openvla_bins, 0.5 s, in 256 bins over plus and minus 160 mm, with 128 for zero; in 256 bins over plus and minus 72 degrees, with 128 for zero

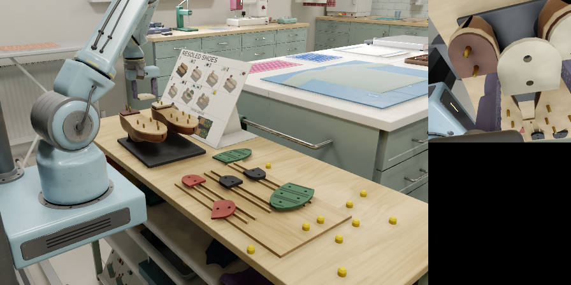R -256 -159 1302, 0 93 36, 83 -20 51, 55. Base. Camera 1258, -1 -93 -37

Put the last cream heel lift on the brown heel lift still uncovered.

111 134 117 128 129 128 160 128 128 128
